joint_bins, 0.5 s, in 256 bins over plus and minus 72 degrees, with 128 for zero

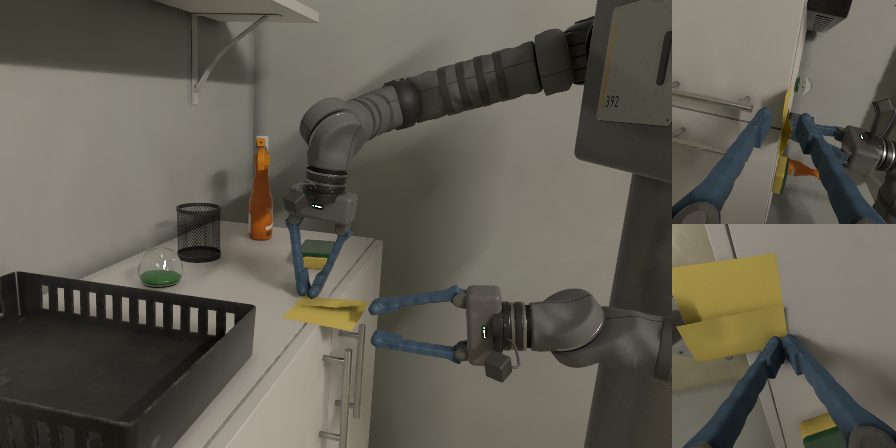R joints 71 26 -89 95 -145 101 -33, 529 -79 814, 10 -3 -99, 95 -29 11, 0. L joints -24 10 -32 116 -63 -21 -20, 426 31 807, 95 -29 -14, 13 -4 99, 30. Camera 526 734 1113, -4 -97 -23, -100 3 5

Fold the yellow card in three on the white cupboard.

128 128 128 128 128 128 128 0 129 129 129 128 130 128 128 61
